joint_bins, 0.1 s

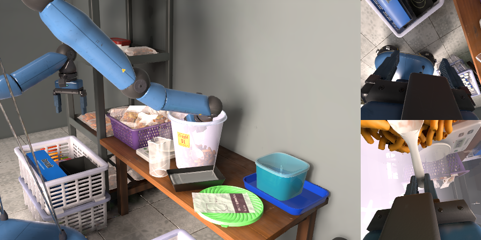R joints 52 37 38 51 -78 80, 555 -545 559, 63 44 -65, -58 82 0, 18. L joints -39 23 91 0 -114 39, 453 -85 642, 0 0 -100, 0 -100 0, 94. Torso joints 427. Camera -823 -708 1082, 93 14 -33, 15 -99 2

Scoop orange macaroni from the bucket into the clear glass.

127 128 127 121 130 130 0 128 128 128 128 128 128 255 128
